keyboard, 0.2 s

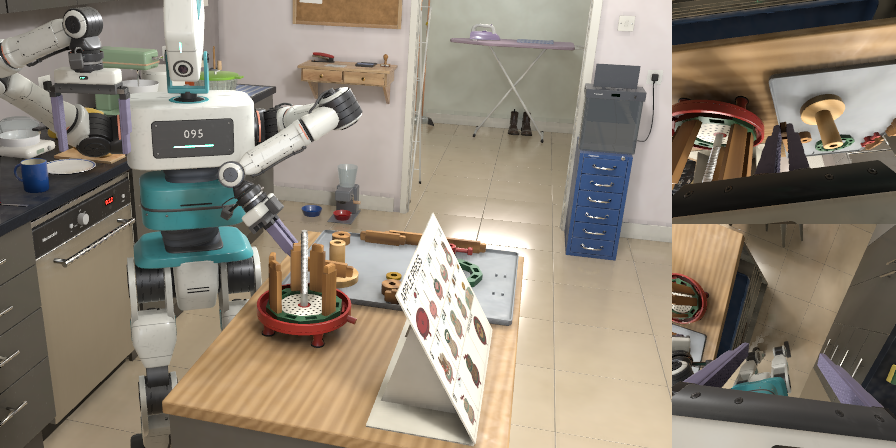R -512 419 1554, 0 100 0, -100 0 7, 128. L -69 704 1626, 64 75 -17, 23 2 97, 11. Base. Camera 1679, 1 35 94, 100 -2 0

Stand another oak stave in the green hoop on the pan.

L> a8 r44 w6 q7 j9 x11
